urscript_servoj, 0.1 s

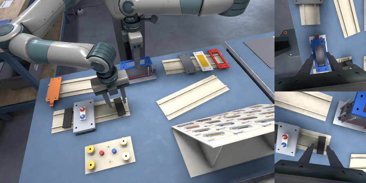R joints 83 35 -85 101 -96 92 58, 612 -170 55, 0 0 -100, -12 99 0, 54. L joints 93 10 -90 119 -91 91 19, 445 -47 113, 7 0 -100, 100 2 7, 57. Torso joints 655. Base. Camera 954 -119 603, -56 7 -82, 20 98 -5
servoj([1.4504, 0.6167, -1.4869, 1.7595, -1.6690, 1.5995, 1.0143]) # right
rq_move(148) # right
servoj([1.6309, 0.1782, -1.5663, 2.0690, -1.5816, 1.5826, 0.3393]) # left
rq_move(142) # left
set_torso([0.655])
set_base([0.000, 0.000, 0.0000])

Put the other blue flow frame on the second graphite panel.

servoj([1.6256, 0.1770, -1.5713, 2.0712, -1.5899, 1.5798, 0.3430]) # left
rq_move(161) # left
set_base([0.000, 0.000, 0.0004])
